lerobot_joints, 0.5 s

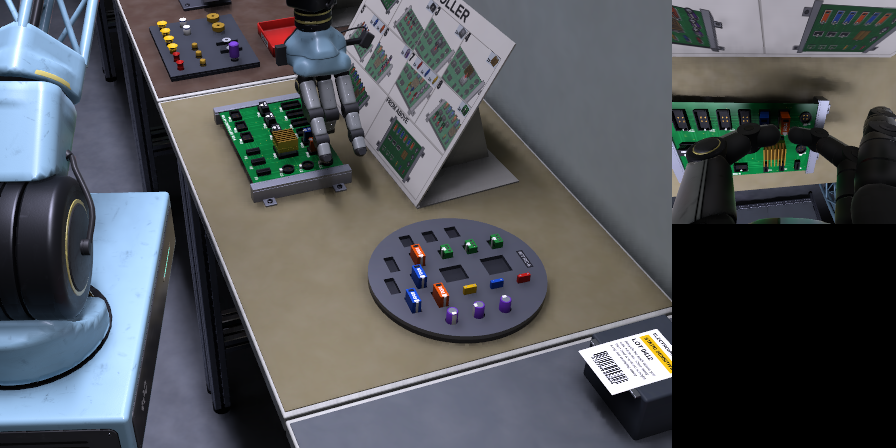R joints -90 55 -34 88 29 53 119, 359 661 71, 4 -12 -99, 31 -94 12, 8, tips 0 -17 157, 30 114 166, 0 15 159, -30 119 162. Torso joints 579. Camera 346 -684 919, 2 79 -62, 100 -3 0
{"j1.pos": -89.6, "j2.pos": 54.5, "j3.pos": -34.5, "j4.pos": 88.0, "j5.pos": 29.3, "j6.pos": 52.6, "j7.pos": 118.6, "grip.pos": 6, "thumb_x.pos": 0.0, "thumb_y.pos": -16.8, "thumb_z.pos": 157.3, "index_x.pos": 30.3, "index_y.pos": 113.9, "index_z.pos": 166.0, "middle_x.pos": 0.0, "middle_y.pos": 15.0, "middle_z.pos": 159.5, "ring_x.pos": -30.3, "ring_y.pos": 119.3, "ring_z.pos": 161.6, "t1.pos": 579.2}

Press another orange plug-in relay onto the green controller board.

{"j1.pos": -82.4, "j2.pos": 46.6, "j3.pos": -31.0, "j4.pos": 102.6, "j5.pos": 25.5, "j6.pos": 41.4, "j7.pos": 97.8, "grip.pos": 6, "thumb_x.pos": 0.0, "thumb_y.pos": -17.8, "thumb_z.pos": 158.3, "index_x.pos": 30.3, "index_y.pos": 120.5, "index_z.pos": 160.9, "middle_x.pos": 0.0, "middle_y.pos": 15.2, "middle_z.pos": 159.6, "ring_x.pos": -30.3, "ring_y.pos": 123.9, "ring_z.pos": 157.2, "t1.pos": 579.3}
